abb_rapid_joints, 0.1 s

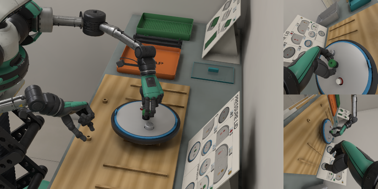R joints 100 98 -84 127 105 -46 -66, 459 -300 217, 63 -13 -76, 20 98 1, 24, tips 15 20 124, 15 74 126, 6 43 74, -10 40 66, -21 40 59. L joints 92 24 -84 69 97 -58 -21, 606 7 117, -1 1 -100, -46 89 1, 32, tips 14 -24 124, 24 -71 126, 7 -71 125, -10 -43 56, -22 -42 51. Torso joints 256. Base. Camera 781 -1453 1149, -11 83 -55, 98 17 6
T_ROB_R: MoveAbsJ [100.0,98.2,-84.1,127.4,104.6,-45.9,-65.7], vmax, fine, tool0;
T_ROB_R: g_MoveTo 24.0;
T_ROB_R: Set_thumb [15.0,19.6,124.4];
T_ROB_R: Set_index [15.4,73.8,125.6];
T_ROB_R: Set_middle [6.2,43.4,74.0];
T_ROB_R: Set_ring [-9.6,40.5,66.0];
T_ROB_R: Set_little [-21.5,39.6,59.3];
T_ROB_L: MoveAbsJ [91.8,24.3,-84.5,69.4,97.1,-57.6,-21.2], vmax, fine, tool0;
T_ROB_L: g_MoveTo 32.4;
T_ROB_L: Set_thumb [14.3,-23.5,124.2];
T_ROB_L: Set_index [23.7,-71.2,126.0];
T_ROB_L: Set_middle [6.6,-70.6,125.1];
T_ROB_L: Set_ring [-10.3,-42.6,56.2];
T_ROB_L: Set_little [-22.1,-41.5,50.9];
Set_torso [256.4];
Set_base [0.0,0.0,0.0];

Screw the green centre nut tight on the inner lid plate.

T_ROB_R: MoveAbsJ [100.0,98.2,-84.1,127.3,104.6,-45.9,-65.7], vmax, fine, tool0;
T_ROB_R: g_MoveTo 24.2;
T_ROB_R: Set_thumb [15.1,19.5,124.4];
T_ROB_R: Set_index [15.4,73.7,125.6];
T_ROB_R: Set_middle [6.6,43.9,73.8];
T_ROB_R: Set_ring [-9.6,40.2,65.5];
T_ROB_R: Set_little [-21.2,39.5,58.6];
T_ROB_L: MoveAbsJ [95.5,27.3,-90.9,80.2,80.2,-52.6,15.5], vmax, fine, tool0;
T_ROB_L: g_MoveTo 35.4;
T_ROB_L: Set_thumb [14.6,-21.1,124.2];
T_ROB_L: Set_index [23.7,-73.0,125.1];
T_ROB_L: Set_middle [6.6,-71.6,125.1];
T_ROB_L: Set_ring [-10.3,-41.6,60.2];
T_ROB_L: Set_little [-22.1,-40.5,54.9];
Set_base [0.0,0.1,0.0];
